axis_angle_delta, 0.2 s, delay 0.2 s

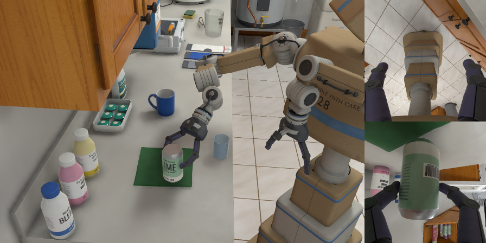R 549 -258 1030, 80 18 -57, -22 98 0, 61, tips 0 -48 146, 0 29 147. L 282 -36 1044, 0 0 -100, 0 -100 0, 126, tips 0 75 146, 0 -74 147. Camera 1045 391 1777, -51 -63 -59, -78 63 0

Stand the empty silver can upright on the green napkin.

right position: -2.4 -2.7 -0.8; rotation: 0.08 0.02 1.00 1.3; gripper: 4.7; thumb: 0.0 0.5 0.0; index: 0.0 -0.7 -0.1
left position: 0.0 0.0 0.0
